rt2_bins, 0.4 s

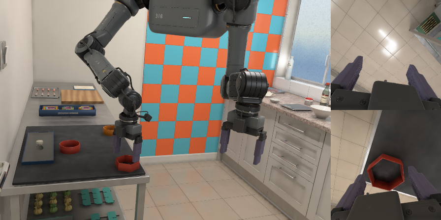R 318 9 65, 1 0 -100, -1 -100 0, 91. L 274 421 190, 0 0 -100, 0 -100 0, 94. Base. Camera 1080 726 524, -78 -57 -26, -61 79 9

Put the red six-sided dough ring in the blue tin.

0 127 128 122 129 129 128 9 128 128 128 128 128 128 0 128 128 128
